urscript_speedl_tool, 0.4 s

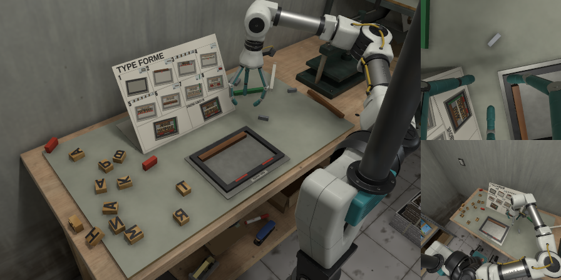R 164 726 1027, -1 100 -1, -3 -1 -100, 65, tips 0 -39 199, 34 19 199, -34 19 199. Base. Camera 854, 4 67 74, 100 -5 0

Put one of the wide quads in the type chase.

speedl(in_tool([0.022, -0.063, -0.017, 0.00, 0.01, 0.31]), a=5)
rq_move(157)
set_thumb([0.000, 0.000, 0.000])
set_index([0.000, 0.000, 0.000])
set_middle([0.000, 0.000, 0.000])
set_base([0.000, 0.000, 0.000])
